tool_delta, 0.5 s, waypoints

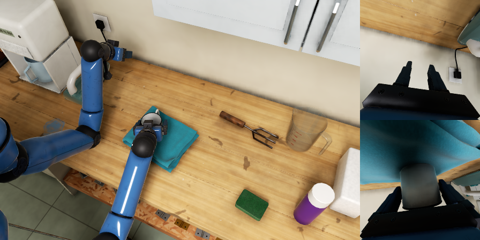R -165 935 660, 1 57 82, -100 0 2, 94. L -278 792 919, 27 67 69, -93 0 36, 42. Camera 1001, -5 81 58, 100 6 0

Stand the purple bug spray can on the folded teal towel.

R497500479500500500500 L500500500
